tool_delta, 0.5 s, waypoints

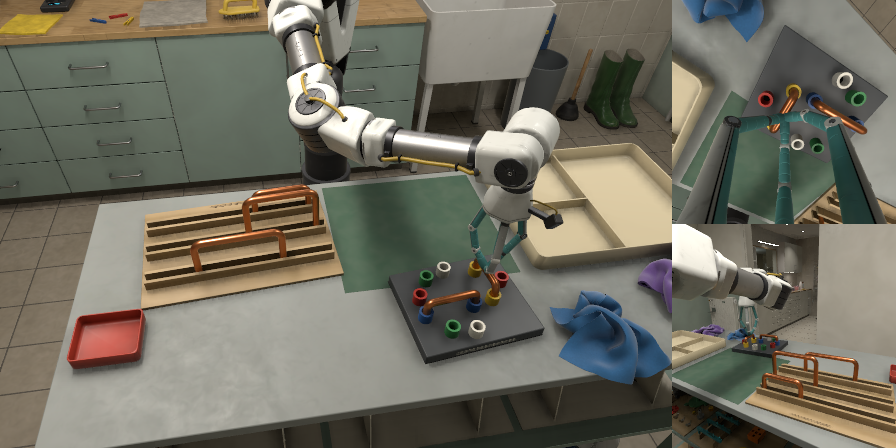R 302 729 657, 0 100 0, -96 0 -26, 0, tips 0 -3 199, 5 2 199, -3 3 199. Base. Camera 814, 1 69 73, 100 -1 0

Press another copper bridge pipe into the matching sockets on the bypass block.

R499502492499499501565t500524488i469482479m530481480 B500500500
